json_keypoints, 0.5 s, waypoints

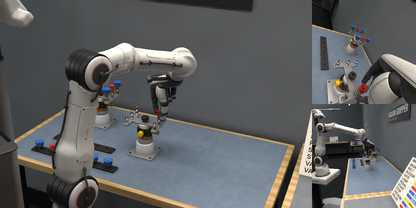R 571 206 191, 1 5 -100, 34 94 5, 22, tips 21 36 177, 21 97 178, 9 62 105, -14 58 93, -30 56 85. Camera -455 -955 917, 60 69 -41, 76 -65 1
{"arm": {"points": [569.8, 200.4, 311.2, 564.0, 186.7, 190.3, 578.3, 226.1, 192.4], "thumb": [21.1, 36.1, 177.0], "index": [21.5, 97.0, 177.6], "middle": [8.8, 61.8, 105.4], "ring": [-14.1, 57.5, 93.2], "little": [-30.1, 55.8, 84.7]}}

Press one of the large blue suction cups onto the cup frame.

{"arm": {"points": [562.9, 202.1, 346.1, 556.9, 187.7, 225.1, 571.6, 228.5, 227.3], "thumb": [21.1, 35.1, 177.0], "index": [21.5, 97.4, 178.0], "middle": [8.7, 61.4, 105.5], "ring": [-14.1, 57.5, 93.3], "little": [-30.0, 55.8, 84.8]}}
